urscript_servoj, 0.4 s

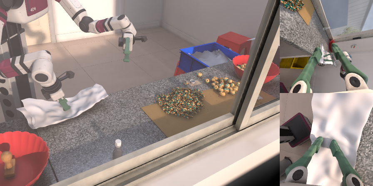R joints 5 44 110 67 -94 -23, 393 -340 772, 13 38 -92, 69 -69 -19, 23. L joints 41 -2 73 70 -71 29, 575 -59 899, 22 -95 -21, 5 -20 98, 30. Torso joints 690. Camera 845 -1125 1433, -15 82 -56, 97 23 8
servoj([0.0847, 0.7736, 1.9123, 1.1622, -1.6468, -0.4077]) # right
rq_move(198) # right
servoj([0.7209, -0.0341, 1.2816, 1.2273, -1.2378, 0.5096]) # left
rq_move(179) # left
set_torso([0.690])

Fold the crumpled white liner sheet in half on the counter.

servoj([0.1462, 0.7793, 1.7964, 1.1724, -1.6483, -0.4696]) # right
rq_move(197) # right
servoj([0.7250, -0.0344, 1.2732, 1.2282, -1.2358, 0.5066]) # left
